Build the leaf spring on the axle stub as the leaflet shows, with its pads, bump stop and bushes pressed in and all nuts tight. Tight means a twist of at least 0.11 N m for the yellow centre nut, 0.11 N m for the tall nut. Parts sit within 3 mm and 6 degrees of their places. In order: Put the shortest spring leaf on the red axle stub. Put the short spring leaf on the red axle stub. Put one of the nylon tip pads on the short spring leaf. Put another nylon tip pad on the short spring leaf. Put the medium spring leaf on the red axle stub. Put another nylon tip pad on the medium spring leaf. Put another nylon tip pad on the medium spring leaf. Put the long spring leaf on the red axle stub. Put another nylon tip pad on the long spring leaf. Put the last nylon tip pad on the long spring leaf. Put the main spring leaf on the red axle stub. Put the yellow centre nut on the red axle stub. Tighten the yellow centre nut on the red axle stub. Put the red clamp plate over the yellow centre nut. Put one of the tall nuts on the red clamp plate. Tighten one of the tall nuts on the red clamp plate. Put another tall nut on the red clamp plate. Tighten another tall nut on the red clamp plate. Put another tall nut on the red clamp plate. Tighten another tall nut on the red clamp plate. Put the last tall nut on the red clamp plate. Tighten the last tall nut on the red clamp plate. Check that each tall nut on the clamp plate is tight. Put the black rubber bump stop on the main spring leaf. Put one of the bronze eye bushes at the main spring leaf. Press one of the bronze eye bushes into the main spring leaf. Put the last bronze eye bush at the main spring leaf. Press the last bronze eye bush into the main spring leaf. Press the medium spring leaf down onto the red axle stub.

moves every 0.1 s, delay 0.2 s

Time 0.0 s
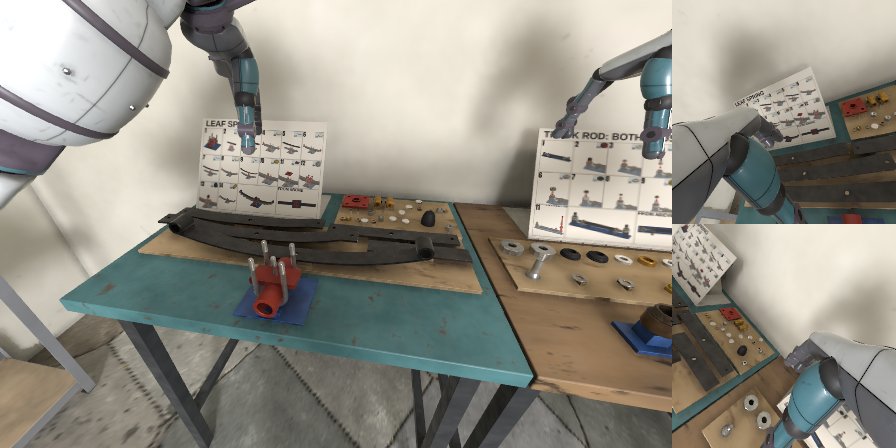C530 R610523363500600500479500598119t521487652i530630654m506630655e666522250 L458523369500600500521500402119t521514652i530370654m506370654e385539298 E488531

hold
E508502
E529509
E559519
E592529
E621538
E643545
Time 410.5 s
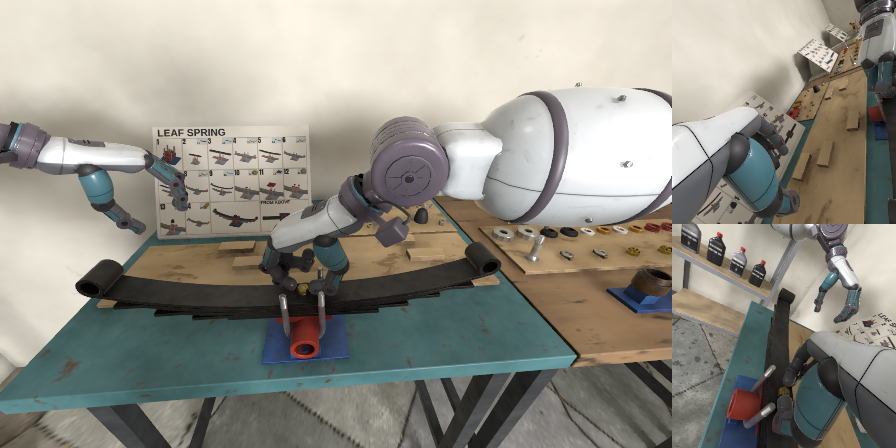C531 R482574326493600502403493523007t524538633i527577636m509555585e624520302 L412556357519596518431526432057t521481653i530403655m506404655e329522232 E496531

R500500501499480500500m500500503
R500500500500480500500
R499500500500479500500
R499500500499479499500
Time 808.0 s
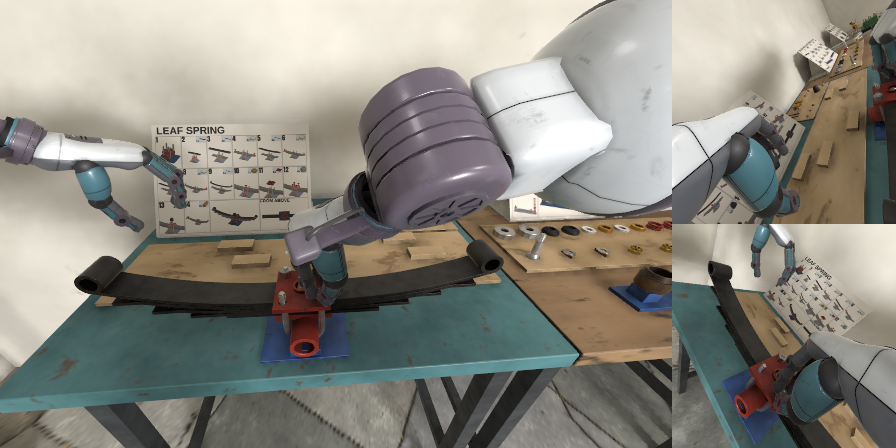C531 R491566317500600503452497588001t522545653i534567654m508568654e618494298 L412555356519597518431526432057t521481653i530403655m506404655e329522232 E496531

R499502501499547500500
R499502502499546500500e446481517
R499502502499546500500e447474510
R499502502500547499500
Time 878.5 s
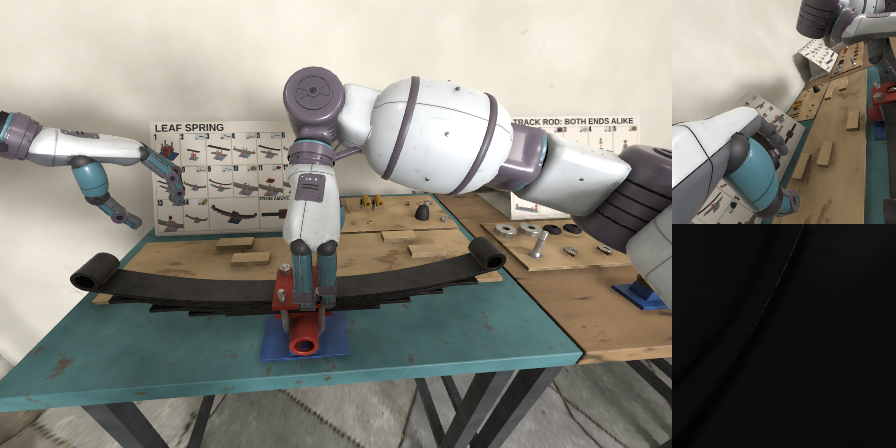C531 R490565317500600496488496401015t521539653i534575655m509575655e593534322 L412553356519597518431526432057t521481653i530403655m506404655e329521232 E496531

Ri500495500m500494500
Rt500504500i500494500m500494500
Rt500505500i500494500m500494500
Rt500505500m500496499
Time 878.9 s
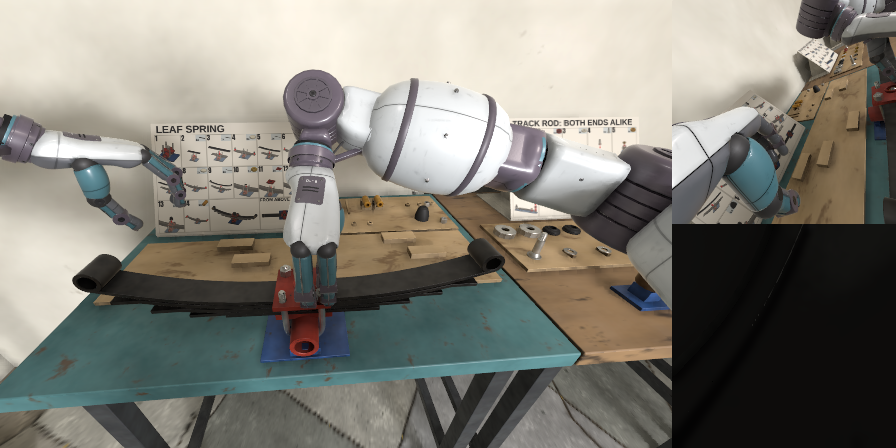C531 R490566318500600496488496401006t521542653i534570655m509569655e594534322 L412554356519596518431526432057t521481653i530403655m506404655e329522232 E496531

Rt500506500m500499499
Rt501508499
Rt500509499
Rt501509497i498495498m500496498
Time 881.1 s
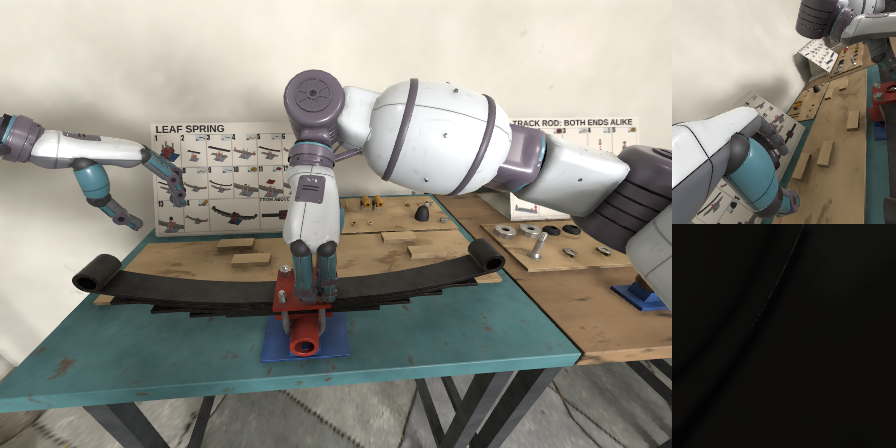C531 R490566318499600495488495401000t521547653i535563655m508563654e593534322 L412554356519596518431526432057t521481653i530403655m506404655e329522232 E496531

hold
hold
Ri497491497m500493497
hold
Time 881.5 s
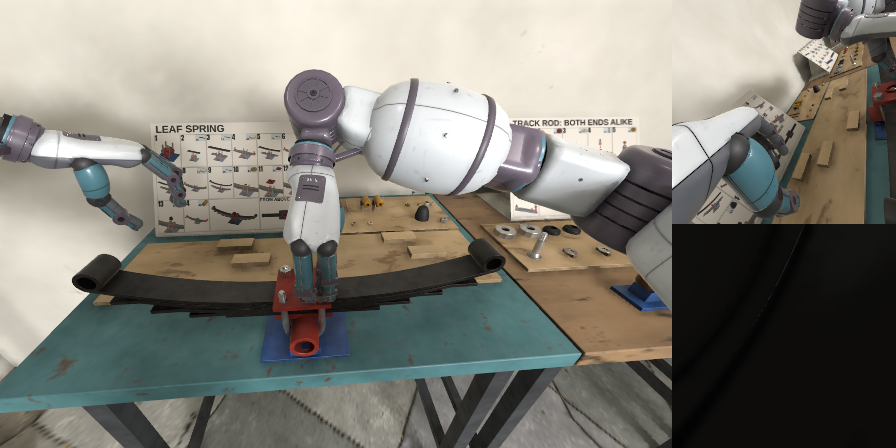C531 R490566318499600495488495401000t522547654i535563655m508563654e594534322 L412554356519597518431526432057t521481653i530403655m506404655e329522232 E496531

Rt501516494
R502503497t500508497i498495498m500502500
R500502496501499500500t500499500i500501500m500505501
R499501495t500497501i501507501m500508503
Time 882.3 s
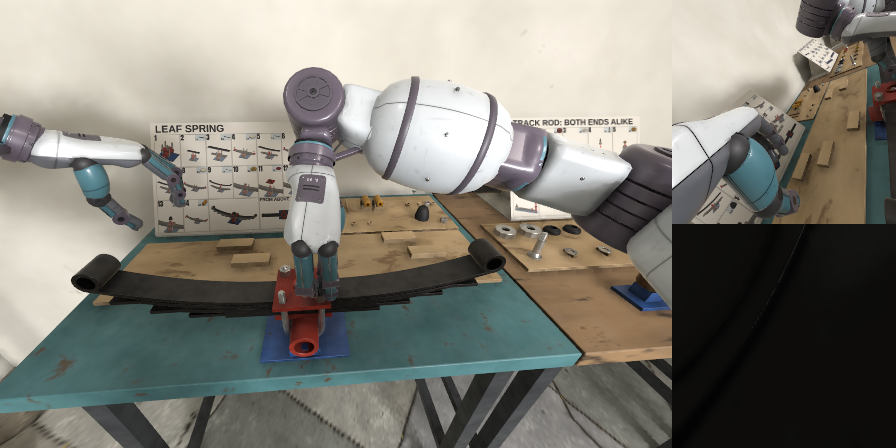C531 R490566318500600497489497401000t523545654i535564654m507554648e594534321 L412554356519597518431526432057t521481653i530403655m506404655e329521232 E496531

R500502496t498493499i499508499m502523507
Rt499493499
R502502500t499495499m502518504
Rt500499500m500505501
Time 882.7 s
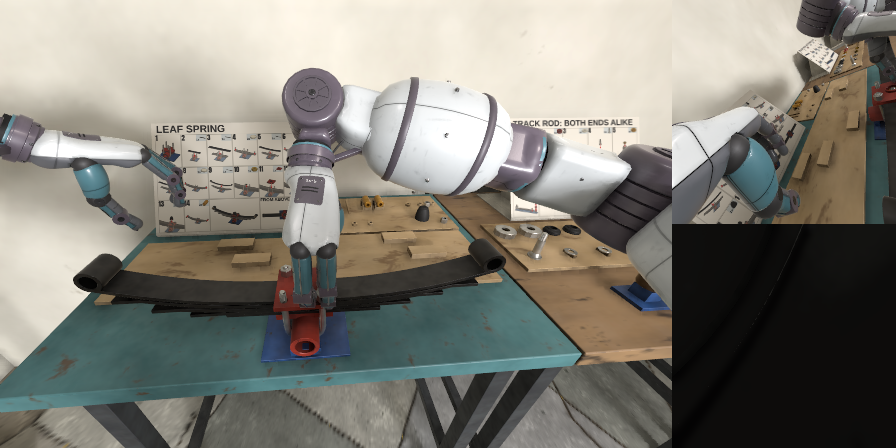C531 R490566317500600497489497401016t522538653i534576654m509573653e594534322 L412554356519596518431526432057t521481653i530403655m506404655e329522232 E496531

Rt500501500m500499500
Rt500502500
Rt500503500
Rt500501500i500499500m500498499
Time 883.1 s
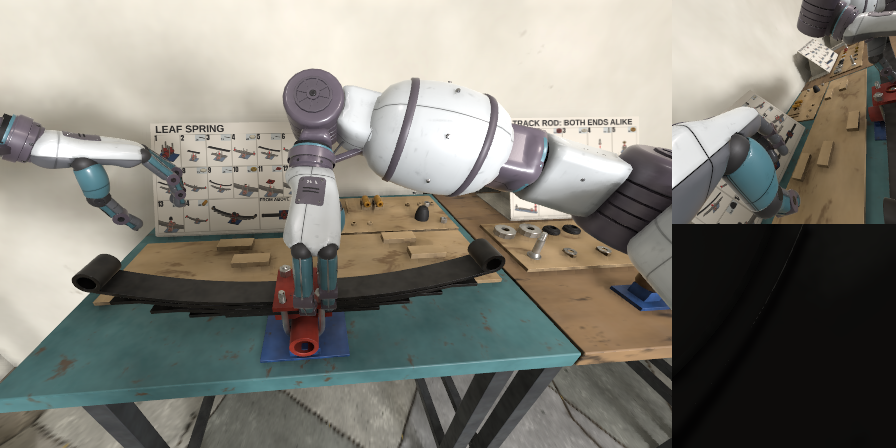C531 R490566317500600497489497401022t521536653i534578654m509580655e594534322 L412554356519597518431526432057t521481653i530403655m506404655e329522232 E496531

Rt500503501i500496501m500495500
Rt500503500i500496500m500495500
Rt500504500i500495500m500495500
Rt500505500i500493500m500494500
Rm500495500
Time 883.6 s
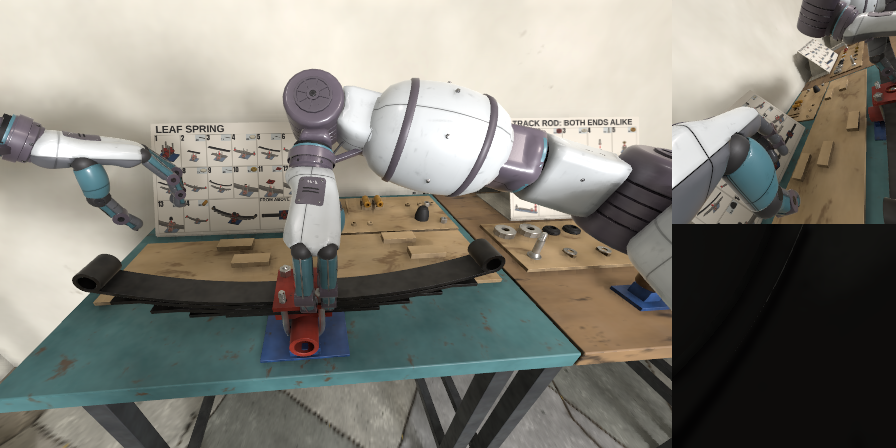C531 R490566317500600497489497401016t521538653i534575655m509575655e594534322 L412554356519596518431526432057t521481653i530403655m506404655e329522232 E496531

Rt500505500i499494500m500494500
Rt499507499i499495499m500493499
Rt499503499i500497499m500497499
Rt500515495i498492497m499493496
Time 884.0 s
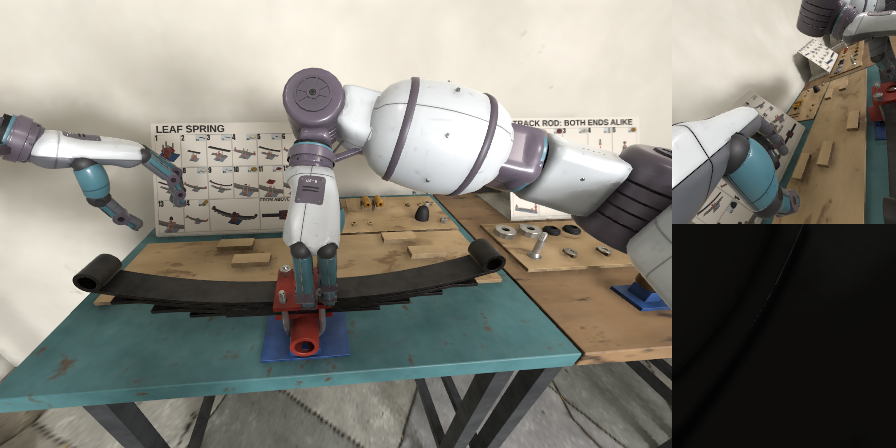C531 R490566317500600497489497401009t522540654i534569655m509570655e594534322 L412554356519596518431526432057t521481653i530403655m506404655e329522232 E496531

Rt502526491i497488495m499489494
Rt503532487i496485494m498486492
Rt503530488
Ri497488495
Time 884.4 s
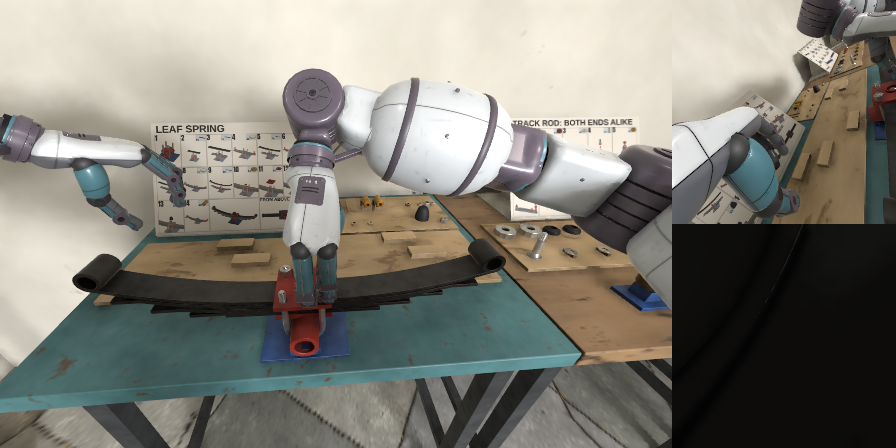C531 R490566317499600497488497401001t522544653i533564654m509567654e594534322 L412554356519596518431526432057t521481653i530403655m506404655e329522232 E496531

hold
Rt503527489m501490495
hold
hold
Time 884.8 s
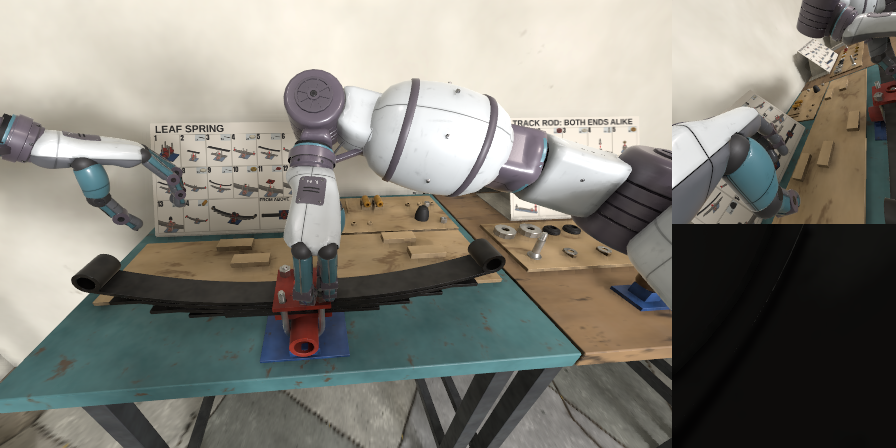C531 R490566317499600496488496401000t522547652i533562654m507563652e594534322 L412554356519597518431526432057t521481653i530403655m506404655e329522232 E496531

Rt502527489i497487494m499490495
hold
Rt502528488
R500501497502500499500t501514495i498495498m500496498
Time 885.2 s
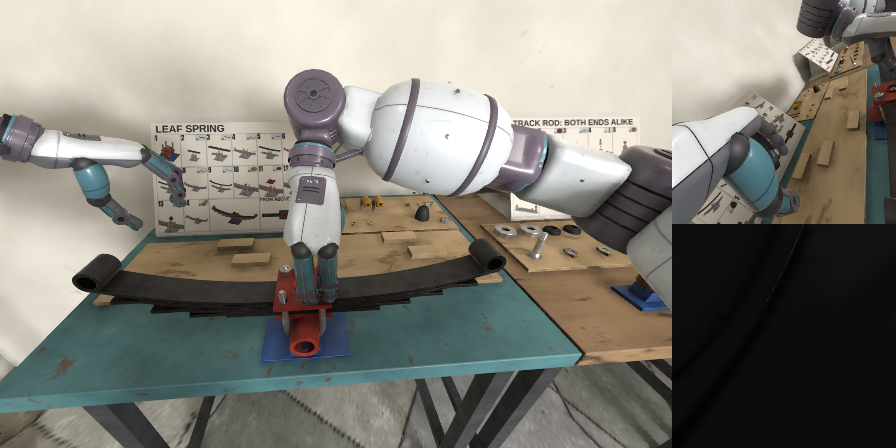C531 R490566317499600496489496401000t523547652i533563654m508562652e594534322 L412554356519597518431526432057t521481653i530403655m506404655e329521232 E496531

R500500496505500499500t500499500i500503501m501501500
R500500496506500499500i500504501
R500500497t500499500i500504501m501502500
hold
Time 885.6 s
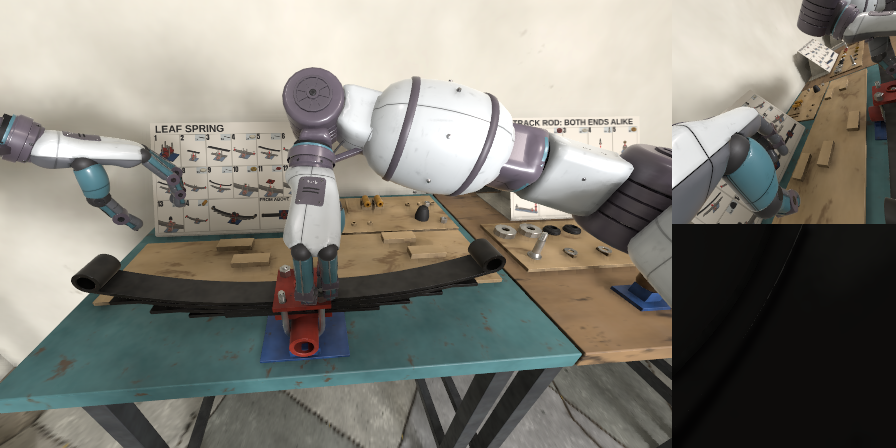C531 R490566317500600499489499401000t523546652i533561653m508562652e594533321 L412554356519597518431526432057t521481653i530403655m506404655e329521232 E496531

Rt500501499i500502500m500503500
R500501500t500498499i500505500m500507500
Rt499493500i500512501m500513502
Rm501512502
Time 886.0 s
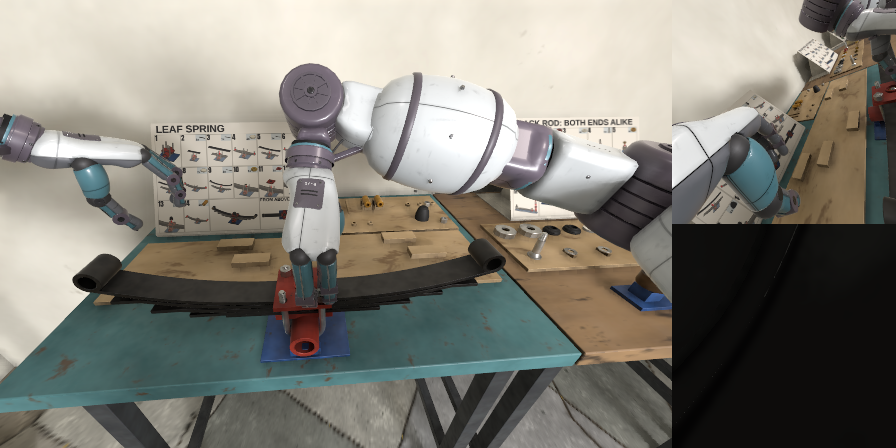C531 R490566317500600502489502401002t523542653i534565654m508564652e594533321 L412554356519597518431526432057t521481653i530403655m506404655e329522232 E496531

Rt499497501
R500501500
R500501500t499501500
hold
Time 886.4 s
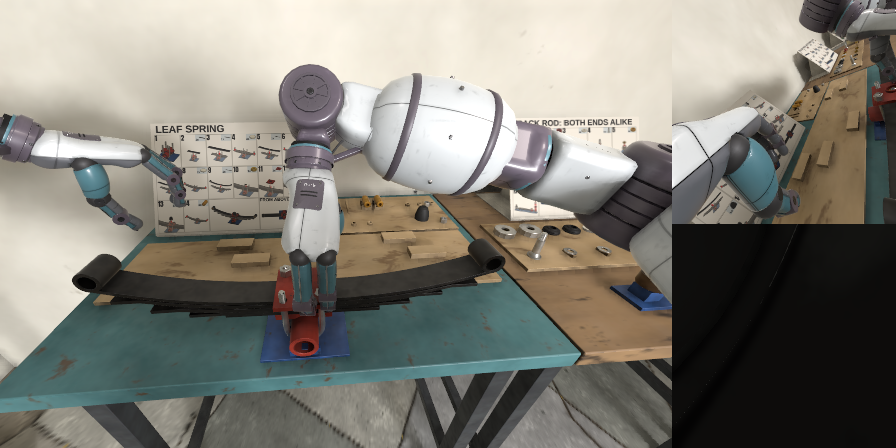C531 R490566317500600502489502401020t522536653i534577655m509577654e594533322 L412554356519597518431526432057t521481653i530403655m506404655e329522232 E496531

hold
Rt500501500
R500502500
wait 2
Rt500501500i500497499m500499500
Rt500504500i500493499m500496500
Rt500504500
Rt500504500m500496500
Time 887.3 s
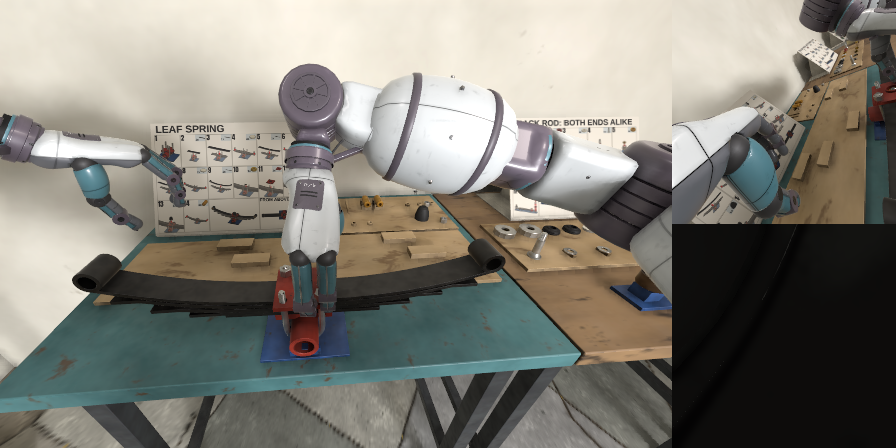C531 R490566317501600503489503401019t522538653i534577655m509578654e594533322 L412554356519597518431526432057t521481653i530403655m506404655e329522232 E496531

Rt500505500i500496500m500501500
Rt500506500
Rt500506500i500496501
Rt500507499i500495500
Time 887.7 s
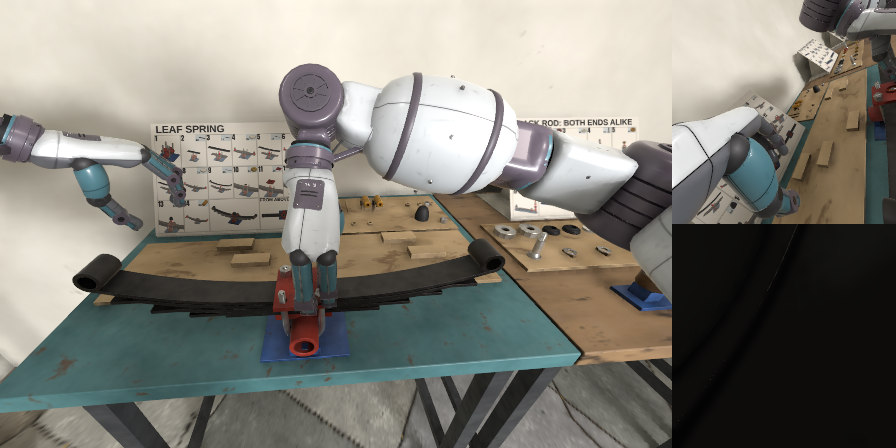C531 R490566317500600503489503401012t522540654i534570654m510576655e594533322 L412554356519596518431526432057t521481653i530403655m506404655e329522232 E496531

Rt500508499i500496500
Rt500508499
R499504499500500500500t500506498i499497499m500499499
Rt500511497i499496498m499496499
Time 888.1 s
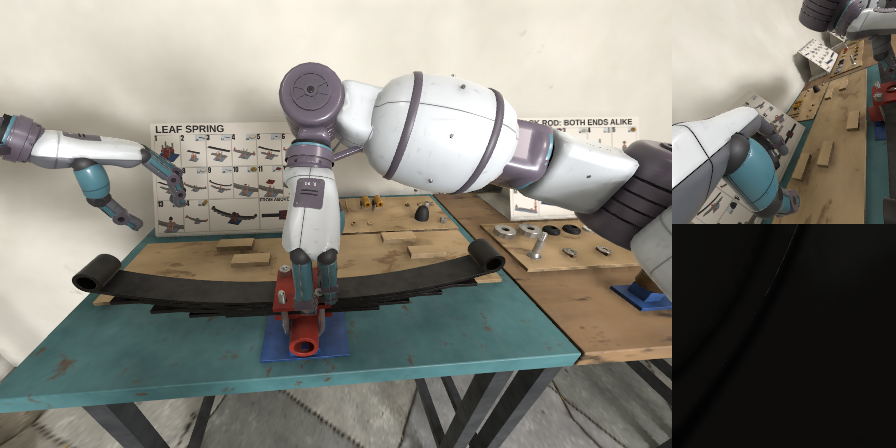C531 R490566317501600503488503401008t522542654i534566655m509577654e594533322 L412554356519597518431526432057t521481653i530403655m506404655e329522232 E496531

Rt500511496i499496498m499495499
Rt501512497i499495499
R498503499499500500500t500510497i499498499
R498501499497500500500t500504499i500504501m501500500
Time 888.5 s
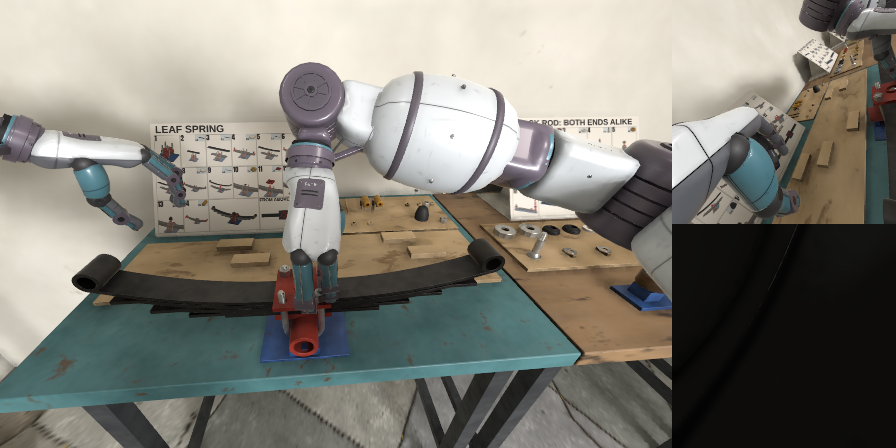C531 R491566317501600503488503401003t522545654i534563654m509574654e594532321 L412554356519597518431526432057t521481653i530403655m506404655e328522232 E496531

R498501499497501501500t500496500i500512501m501503501
R499500499498502501500t500494500m501504501
R499500499499504500500t499494500i500510500
R500500500500506500500t499497500e505497498
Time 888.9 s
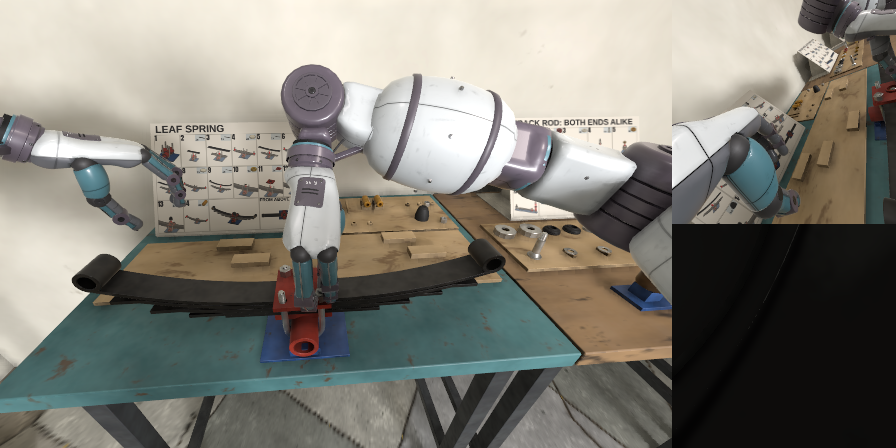C531 R490566317500600501487501401005t522544653i534566655m509574654e594533321 L412554356519597518431526432057t521481653i530403655m506404655e329522232 E496531

R500501500500506500500t500499500
R500501500
hold
hold
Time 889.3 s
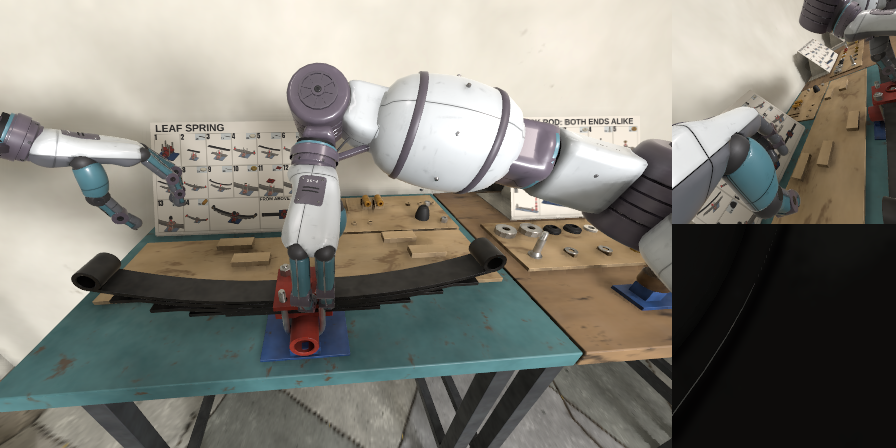C531 R490565317500600500480500402017t521539653i534576655m509577654e596532321 L412553356519597518431526432057t521481653i530403655m506404655e329521232 E496531

R500502500
Rt500503500i500498500m500498500
Rt500506500i500495500m500495500
hold
Rt500506500i500495500m500495500
Rt500507500i500495500m500494500
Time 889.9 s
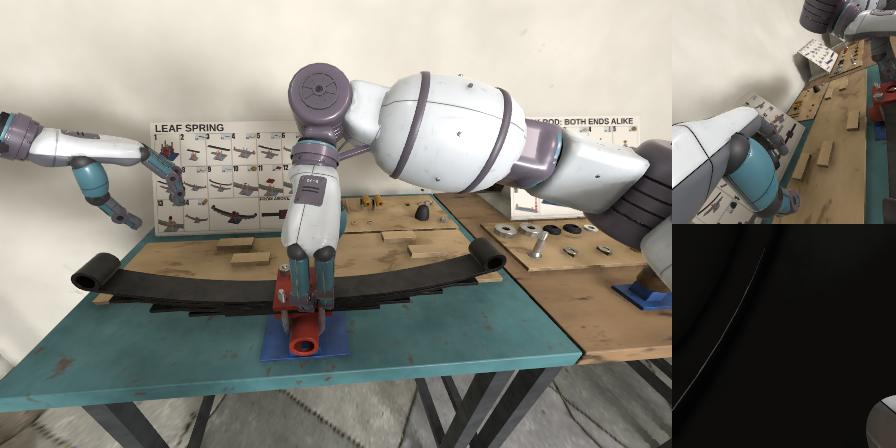C531 R490566317500600500480500402013t521541654i534574655m509575655e596532321 L412553356519597518431526432057t521481653i530403655m506404655e329521232 E496531

Rt500508499i500495500
Rt500504499i500494500m500494500
Rt501509497i499497499m500497498
Rt501516496i498495498m499494497
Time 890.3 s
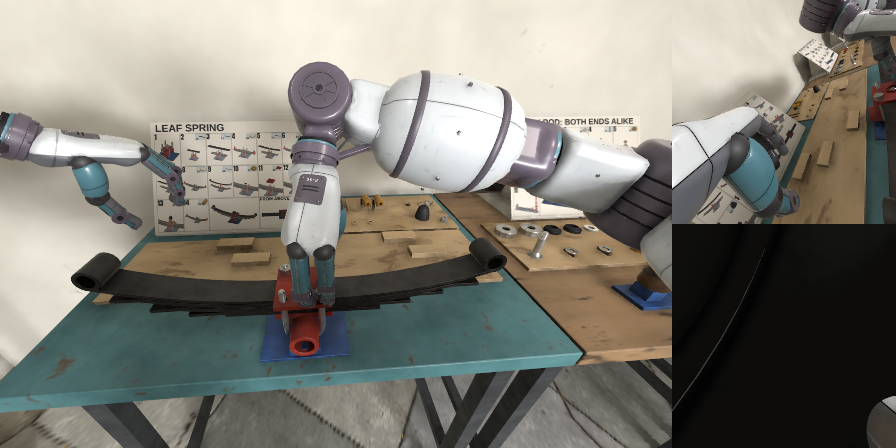C531 R490565317500600500480500402005t521543655i534569655m509569655e596532321 L412553356519596518431526432057t521481653i530403655m506404655e329521232 E496531

Rt502523493i498493497m499492496
R500503499500502500500t502522493i498493497m499492496
R500504498500510500500
R500503498500517500500e517499492
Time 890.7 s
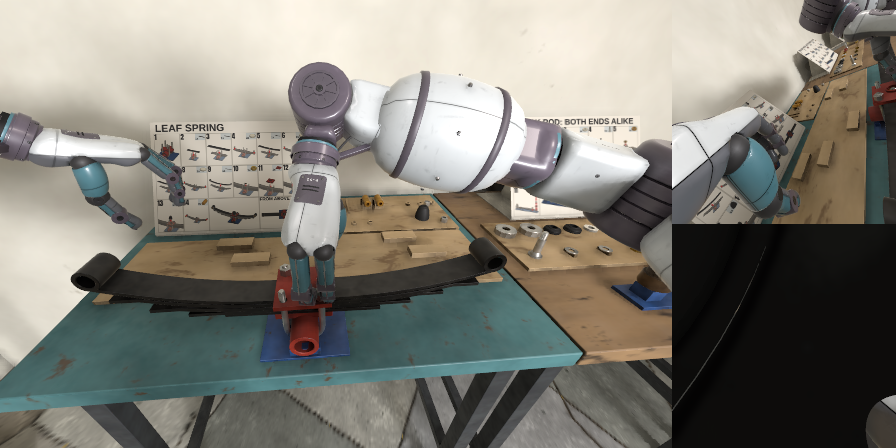C531 R490565317500600500480500402000t521546654i533565654m508567654e596532320 L412553356519597518431526432057t521481653i530403655m506404655e329521232 E496531

R501503498499519500500
R501503498500520500500
R500504498500520500500e521499490
R500504498500520500500
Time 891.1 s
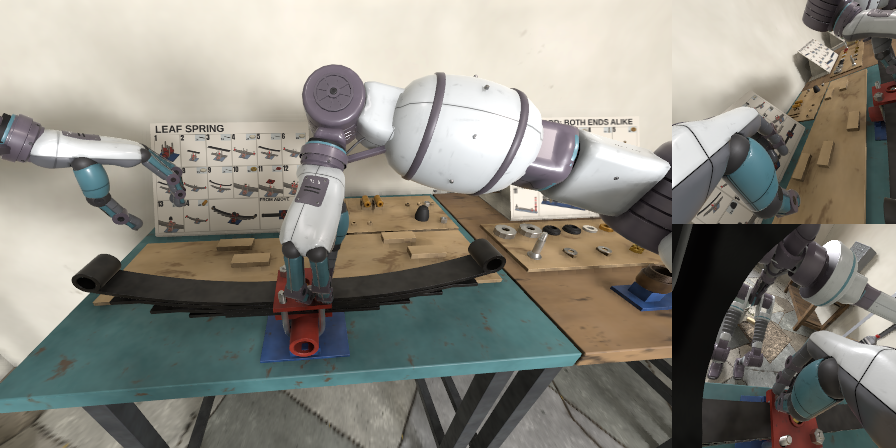C531 R490566318500600500461500408000t519547654i533564654m508565653e601532318 L412554356519596519431526432057t521481653i530403655m506404655e329522232 E496531

R500504497499520500500
R500503497500520501500i498492497e519497488
R499503496500520501500
R498503496500520501500
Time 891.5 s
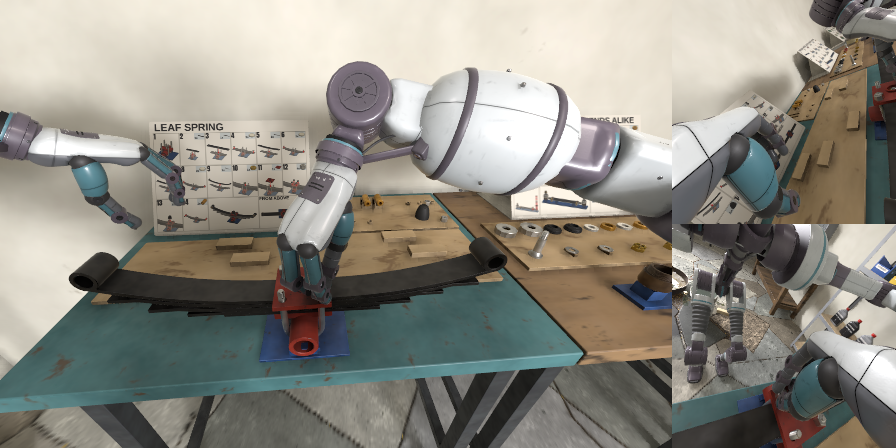C531 R490565318501600500436501423000t519550653i534566654m508558650e609530314 L412553356519597518431526432057t521481653i530403655m506404655e329521231 E496531

R498503496499520500500
R498503497499518500500m501502502e516494489
R497502497500511501500
hold
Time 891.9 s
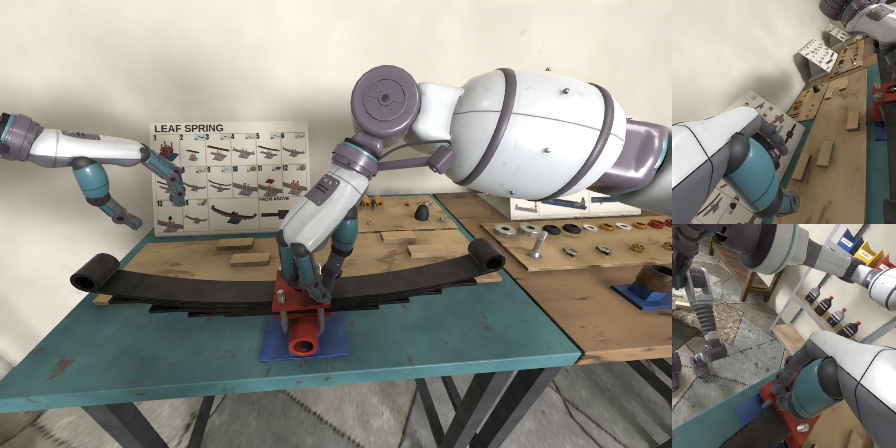C531 R491566318501600500417501444000t518551653i534563653m508558649e616529309 L412553356519597518431526432057t521481653i530403655m506404655e328521232 E496531

hold
Rm500501501
Rt505517494
Rt505514495i498497499m500503501
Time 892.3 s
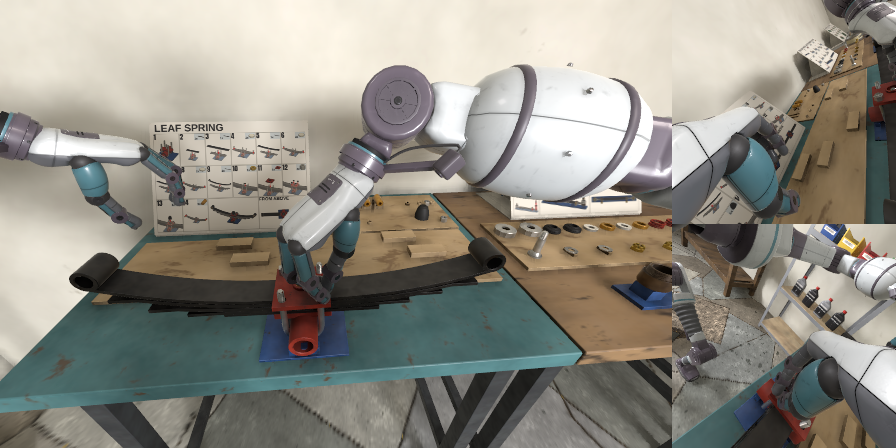C531 R491565318500600500412500453000t518551652i534562653m508558650e619527307 L412553356519597518431526432057t521481653i530403655m506404655e328521232 E496531

R497502496t504501499i500506501m501512503
R497501496t503487500i500514501m501516502
R497500496t503483500i500518501m501523504
R496498497t502482501i500521502m502525506
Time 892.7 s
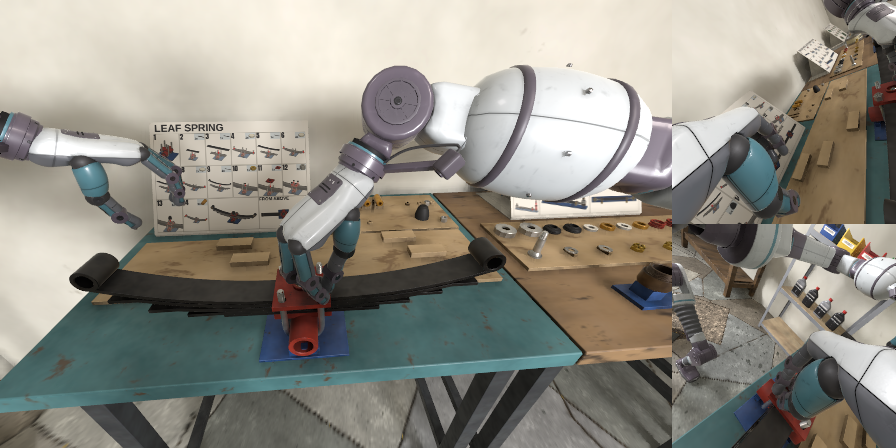C531 R491565318500600500412500453000t518550653i534564653m508559650e619527307 L412553356519597518431526432057t521481653i530403655m506404655e328521232 E496531

R494495496t501490501i499520503m502527508
R495495496500503499500t500497500i498513500m502526507
R499492500500509499500i500501500m500504501
R502490501500514500500t500501500i500497500m500495499
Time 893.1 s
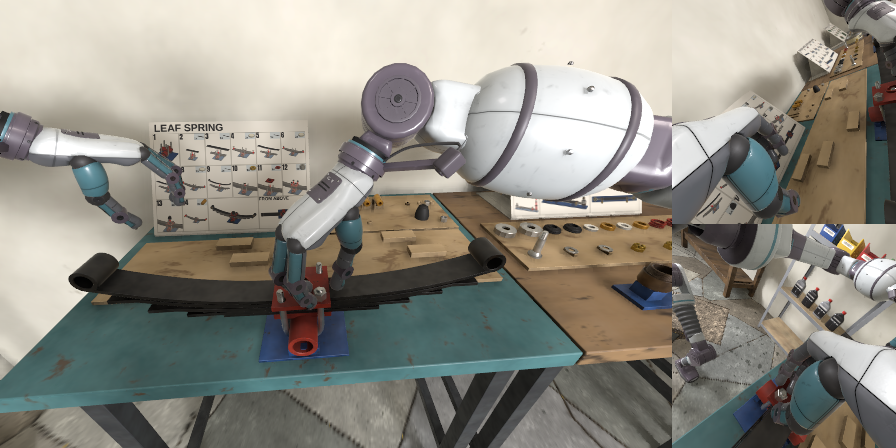C531 R490565317500600500412500453030t522532653i534584655m509583654e619527307 L412553356519597518431526432057t521481653i530403655m506404655e329521232 E496531

R502489501500517501500i501495500
R500491500500514501500i500497500e511488490
R499495500500507500500m500498500
hold
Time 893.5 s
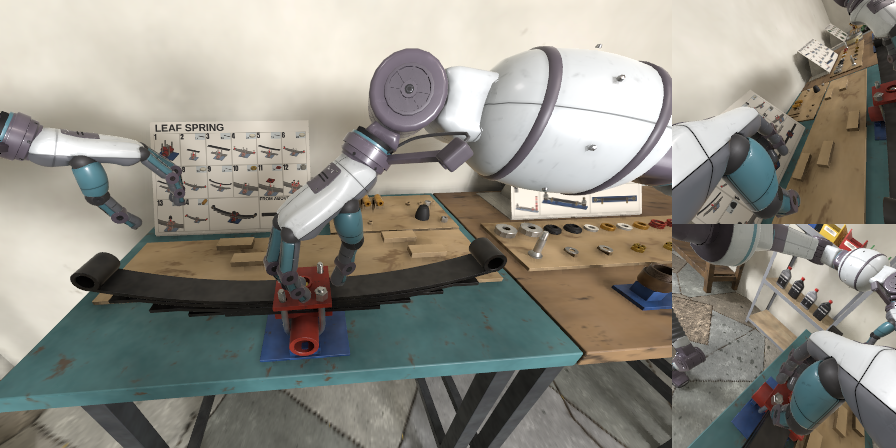C531 R490561317500600500405500469032t522532653i533585655m509585655e622524305 L412553356519597518431526432057t521481653i530403655m506404655e329521232 E496531

hold
hold
hold
hold
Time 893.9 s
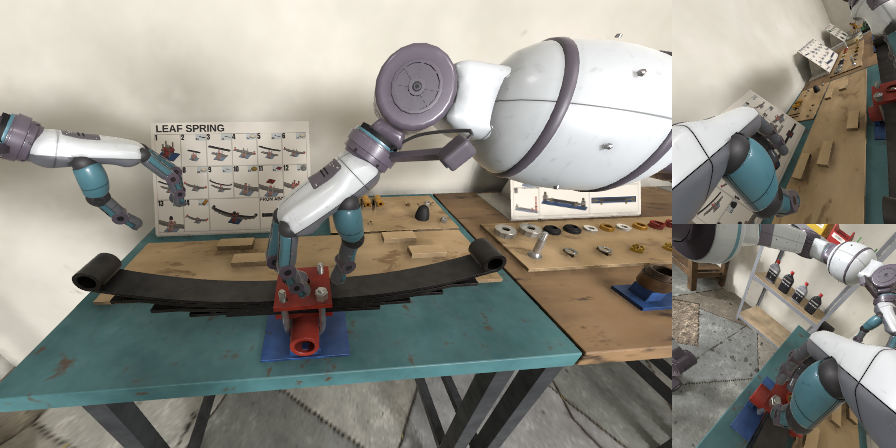C531 R490560317500600500403500475030t522532653i534583655m509583655e623522304 L412553356519596518431526432057t521481653i530403655m506404655e329521232 E496531

R500499499
hold
R501499500
hold
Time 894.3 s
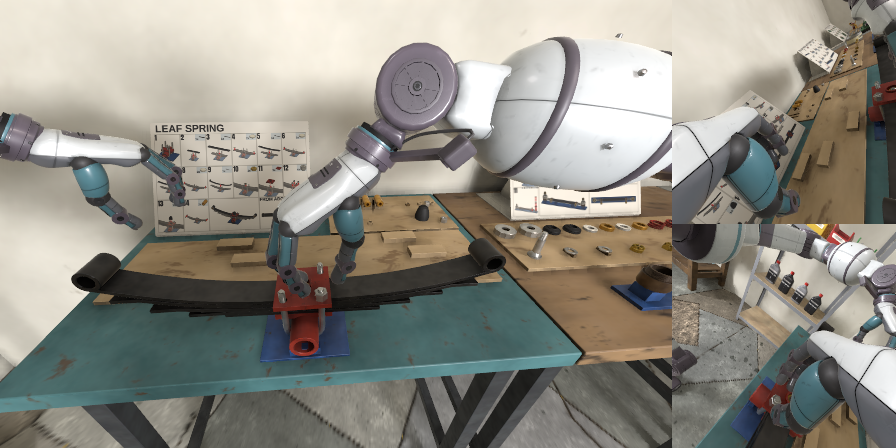C531 R490560317500600500403500475030t522532653i534583655m509583655e623522304 L412553356519597518431526432057t521481653i530403655m506404655e329521232 E496531

hold
hold
Rt499495501i499507502m499496497
Rt499481502i496522503m498481483
Rt500466501i493534501m498471460
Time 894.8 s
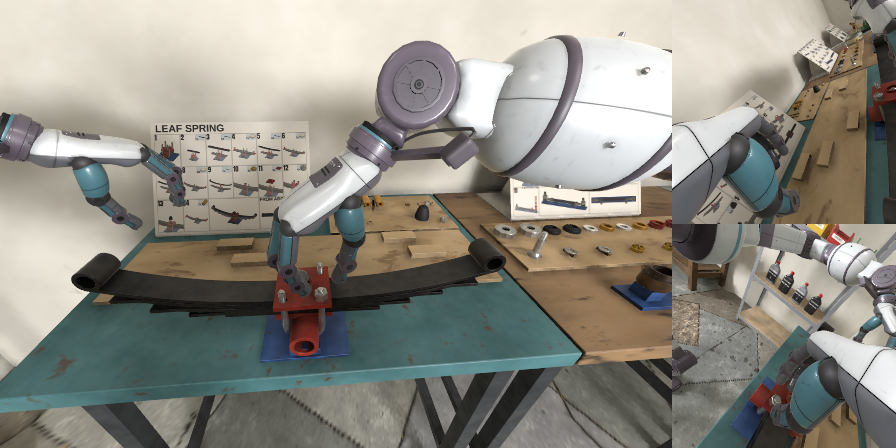C531 R490560317500600500403500475030t522532653i534583655m509583655e623521303 L412553356519597518431526432057t521481653i530403655m506404655e329521232 E496531

Rt501463499i491532498m500479453
Ri493525495m501491459
Rt500485497i495513496m501500479
Rt500493498m501499490
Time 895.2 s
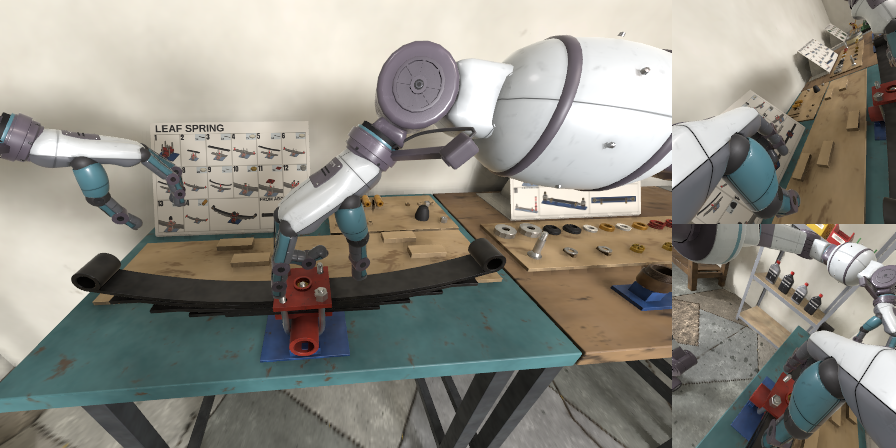C531 R490560317500600500403500475070t521496654i525621656m508554609e623521303 L412553356519597518431526432057t521481653i530403655m506404655e329521232 E496531

Rm500500496
Rm500500498
R500500500500501500500t500505501i500499500
R500501500500507500500t500509501i499495501
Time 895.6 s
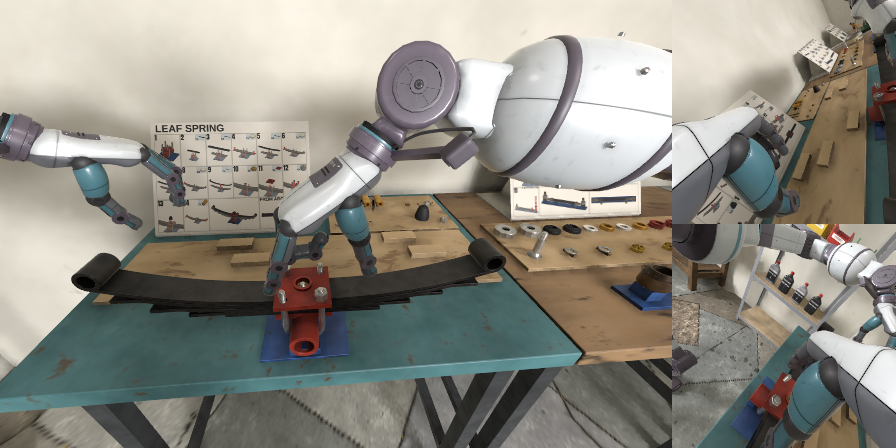C531 R490560317500600500403500475084t521486652i522628653m508554593e623521303 L412553356519597518431526432057t521481653i530403655m506404655e329521232 E496531

R501501500500514500500t500511501i500493501
R501500500500518500500t500511501i500493500
R501500499500519500500t500511500i500494499
R500501500501519500500t500511500e509487490
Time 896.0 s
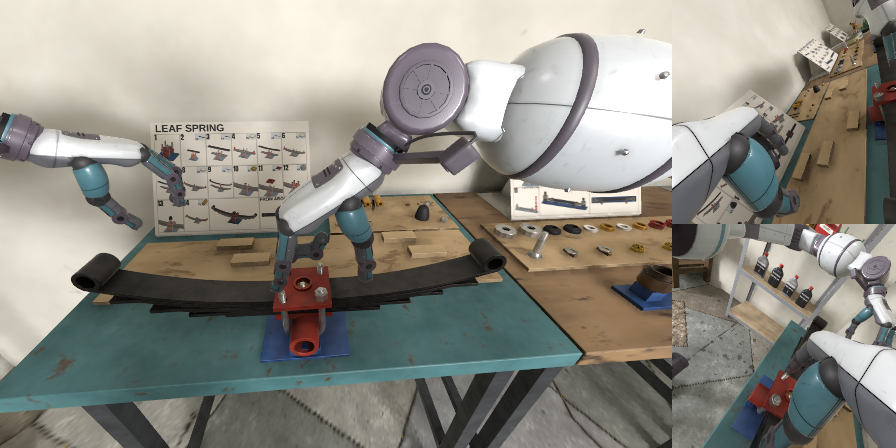C531 R490560317500600499401500488068t522497653i522617656m508554593e625520302 L412553356519596518431526432057t521481653i530403655m506404655e329521232 E496531

R500500500501519501500t500511500i500495499 Le500500500
R500500500500519501500t500511500i500493499e505486491
R501501500500520500500t500511500i500490500
R500500500501520500500t500509500i500490500
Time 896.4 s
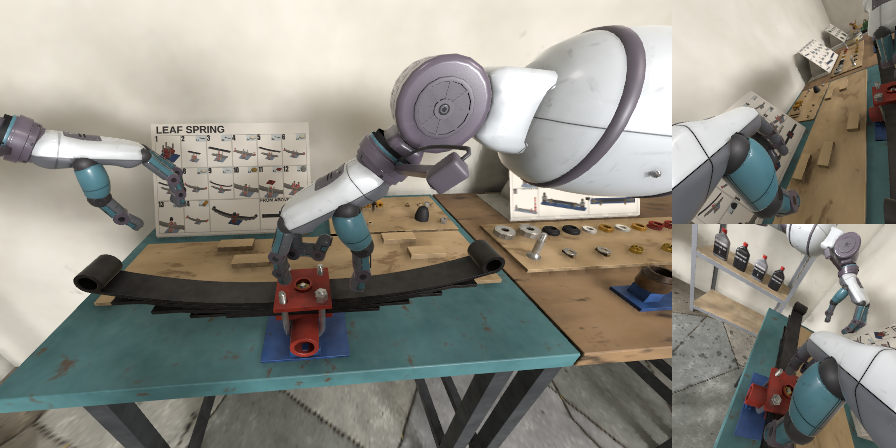C531 R490561318500600499401500517052t522510653i522610655m508554593e628516298 L412554356519597518431526432057t521481653i530403655m506404655e329521232 E496531

R501502499501519500500t500509500i500489500
R501501499501519500500t500508500i500489500
R500501500500519500500t500509500i501489500
R500501500500519500500t500509500i501489500e494486500
